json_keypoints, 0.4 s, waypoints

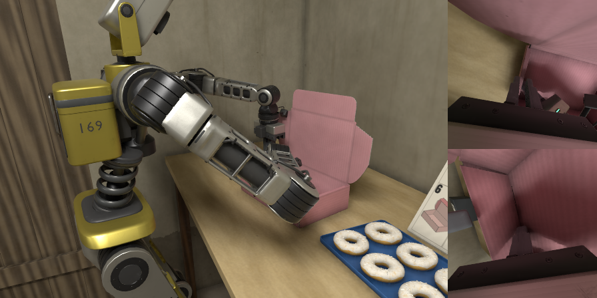R 439 39 18, 19 66 -72, 3 -74 -67, 0. L 486 59 100, 3 2 -100, 3 -100 -2, 13. Base. Camera -119 -773 477, 43 84 -32, 88 -47 -5
{"right": {"points": [415.9, -40.6, 104.7, 438.5, 46.4, 24.6, 439.1, 31.6, 11.2]}, "left": {"points": [481.9, 57.0, 219.7, 486.7, 42.6, 99.5, 485.5, 75.5, 100.1]}, "base": [0.0, 0.0, 0.000]}

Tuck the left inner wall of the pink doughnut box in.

{"right": {"points": [415.8, -40.0, 101.7, 438.2, 46.8, 21.1, 438.7, 31.9, 7.8]}, "left": {"points": [485.1, 30.3, 215.3, 477.2, 43.8, 95.9, 476.4, 63.3, 99.8]}, "base": [0.1, 0.0, 0.000]}
